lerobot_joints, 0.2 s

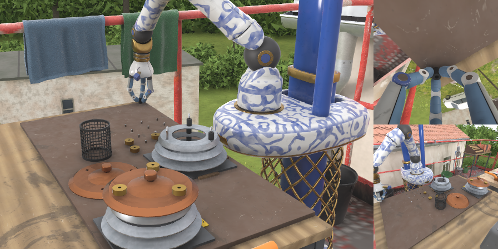R joints 27 42 -43 107 40 41 -27, 288 -415 834, 1 -10 -99, 43 -90 9, 11, tips 0 -13 147, 13 7 147, -12 7 147. Torso joints 494. Base. Camera 955 1092 1361, -46 -81 -36, -87 50 0
{"j1.pos": 27.1, "j2.pos": 42.4, "j3.pos": -43.2, "j4.pos": 107.0, "j5.pos": 40.3, "j6.pos": 40.9, "j7.pos": -27.2, "grip.pos": 8, "thumb_x.pos": 0.0, "thumb_y.pos": -12.8, "thumb_z.pos": 147.2, "index_x.pos": 13.2, "index_y.pos": 7.4, "index_z.pos": 147.2, "middle_x.pos": -11.6, "middle_y.pos": 6.6, "middle_z.pos": 147.5, "t1.pos": 494.4, "forward.pos": 0.0, "left.pos": 0.0, "turn_left.pos": 0.0}

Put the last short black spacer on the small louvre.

{"j1.pos": 27.0, "j2.pos": 42.3, "j3.pos": -43.2, "j4.pos": 107.0, "j5.pos": 40.2, "j6.pos": 41.0, "j7.pos": -27.1, "grip.pos": 0, "thumb_x.pos": 0.0, "thumb_y.pos": -6.8, "thumb_z.pos": 143.2, "index_x.pos": 5.2, "index_y.pos": 2.4, "index_z.pos": 142.2, "middle_x.pos": -3.6, "middle_y.pos": 1.6, "middle_z.pos": 141.5, "t1.pos": 494.4, "forward.pos": 0.0, "left.pos": -0.1, "turn_left.pos": 0.0}
